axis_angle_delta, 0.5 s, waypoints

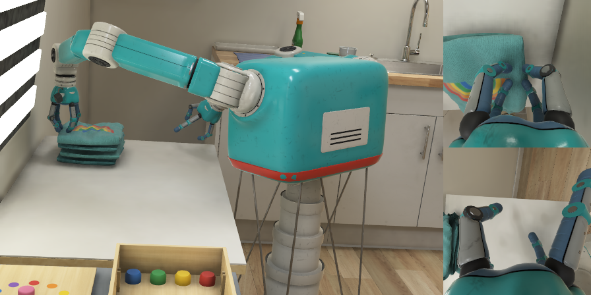R 485 19 812, 66 12 -74, -73 -15 -67, 66, tips 0 -40 123, 96 0 108, 0 39 123, -97 0 108. L 560 450 838, -1 1 -100, -10 100 1, 27, tips 0 20 123, 20 0 123, 0 -20 123, -20 0 123. Base. Camera -1110 1321 1343, 72 -64 -28, -65 -76 8

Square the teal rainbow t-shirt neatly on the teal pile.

right position: 0.0 0.0 0.0; rotation: -0.03 -0.32 -0.95 0.2; gripper: 6.6; thumb: 0.0 0.1 0.0; index: 0.0 0.0 0.0; middle: 0.0 0.0 0.0; ring: 0.1 0.0 0.1
left position: -0.1 -0.2 -1.4; gripper: 2.6; index: 0.0 0.0 0.0; middle: 0.0 0.0 0.0; ring: 0.0 0.0 0.0
